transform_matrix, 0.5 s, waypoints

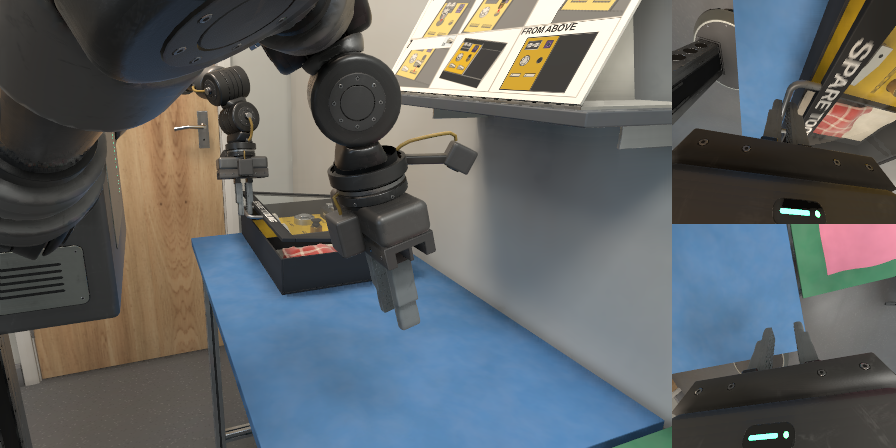R 399 -377 213, 26 0 -97, 0 -100 0, 28. L 381 327 127, -3 -26 -97, 100 2 -3, 8. Base. Camera 183 -763 434, 35 89 -30, 93 -36 1
right matrix: 0.966 0.003 0.259 0.399 0.003 -1.000 0.001 -0.377 0.259 0.000 -0.966 0.213; gripper: 0.028
left matrix: -0.027 0.999 -0.028 0.381 0.966 0.019 -0.260 0.327 -0.259 -0.034 -0.965 0.127; gripper: 0.008
base: 0.000 0.000 0.000

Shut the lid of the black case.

right matrix: 0.966 0.003 0.258 0.399 0.003 -1.000 0.002 -0.378 0.258 -0.001 -0.966 0.212
left matrix: -0.039 0.993 -0.107 0.377 0.966 0.010 -0.259 0.325 -0.256 -0.114 -0.960 0.096; gripper: 0.000
